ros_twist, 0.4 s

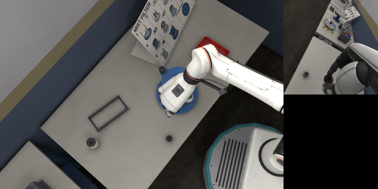R 542 -28 1114, 2 -1 -100, 56 83 0, 12, tips 21 43 176, 22 88 178, 9 64 89, -14 61 79, -31 60 72. Camera 474 298 2308, 18 -27 -95, -95 -29 -9

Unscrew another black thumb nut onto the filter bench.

twist: {linear: {x: 0.040, y: 0.184, z: -0.002}, angular: {x: 0.00, y: 0.01, z: -0.23}}
gripper: {position: 0.000}
thumb: {thumb_x: 0.000, thumb_y: 0.000, thumb_z: 0.000}
index: {index_x: 0.000, index_y: 0.000, index_z: 0.000}
middle: {middle_x: 0.000, middle_y: 0.000, middle_z: 0.000}
ring: {ring_x: 0.000, ring_y: 0.000, ring_z: 0.000}
little: {little_x: 0.000, little_y: 0.000, little_z: 0.000}
